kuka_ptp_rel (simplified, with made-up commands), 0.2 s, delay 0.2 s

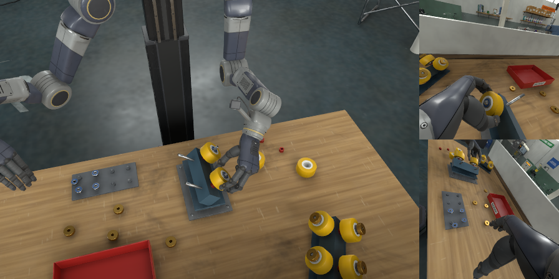R joints 69 44 -19 76 56 -113 -74, 389 -491 153, 0 1 -100, 71 70 0, 96, tips 15 -12 123, 21 106 124, 4 106 125, -13 107 122, -28 104 102. L joints -10 12 8 95 35 -64 14, 524 39 112, 3 -70 -71, -100 -2 -2, 52, tips 15 -13 124, 24 -79 125, 6 -80 125, -10 -43 56, -22 -42 51. Torso joints 665. Base. Camera 1010 -122 870, -63 16 -76, 25 97 0

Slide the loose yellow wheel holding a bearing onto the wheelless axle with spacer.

R: PTP_REL {A1 0.00, A2 0.01, A3 0.00, A4 -0.05, A5 0.00, A6 0.01, A7 -0.03}
L: PTP_REL {A1 -0.14, A2 0.01, A3 -0.09, A4 -0.23, A5 -0.08, A6 0.31, A7 0.06}
L: GRIP(37.1)
